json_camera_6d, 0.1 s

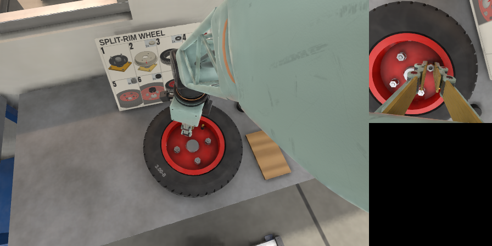R 15 21 738, -1 42 91, 30 -87 41, 18. Base. Camera 1575, 1 -42 -91
{"arm": {"position": [0.015, 0.021, 0.738], "rotation": [-0.955, -0.271, 0.117, 0.296, -0.865, 0.405], "gripper": 0.018}, "base": [0.000, 0.000, 0.000]}

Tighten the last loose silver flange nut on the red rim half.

{"arm": {"position": [0.015, 0.020, 0.738], "rotation": [-0.796, -0.552, 0.250, 0.606, -0.719, 0.341], "gripper": 0.010}, "base": [0.000, 0.000, 0.000]}
